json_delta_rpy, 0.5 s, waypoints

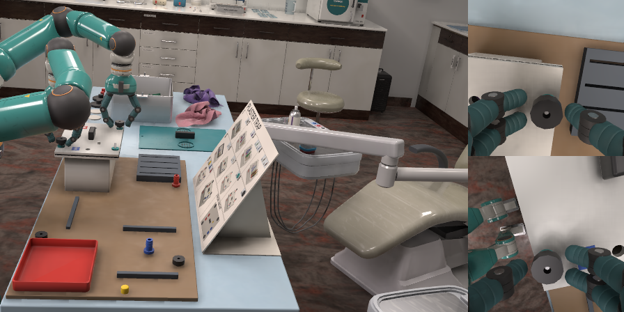R 330 50 154, 0 0 -100, 98 -19 0, 33, tips 0 -25 145, 12 25 146, -12 25 146. L 473 220 153, -1 0 -100, 100 6 -1, 33, tips 0 25 145, 12 -25 147, -12 -25 147. Base. Camera 571 -1431 720, 14 92 -37, 99 -11 10

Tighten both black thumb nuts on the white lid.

{"right": {"position": {"x": 0.0, "y": -1.1, "z": -1.0}, "rotation": {"roll": 0.5, "pitch": -0.3, "yaw": 45.5}, "grip": 0.19, "thumb": {"thumb_x": 0.0, "thumb_y": 3.5, "thumb_z": 0.0}, "index": {"index_x": 0.0, "index_y": -3.5, "index_z": 0.0}, "middle": {"middle_x": 0.0, "middle_y": -4.5, "middle_z": 0.0}}, "left": {"position": {"x": -0.7, "y": 0.6, "z": -0.1}, "rotation": {"roll": 0.0, "pitch": -0.1, "yaw": 43.4}, "grip": 0.19, "thumb": {"thumb_x": 0.0, "thumb_y": -3.5, "thumb_z": 1.0}, "index": {"index_x": 0.0, "index_y": 4.5, "index_z": 0.0}, "middle": {"middle_x": 0.0, "middle_y": 5.5, "middle_z": 0.0}}}
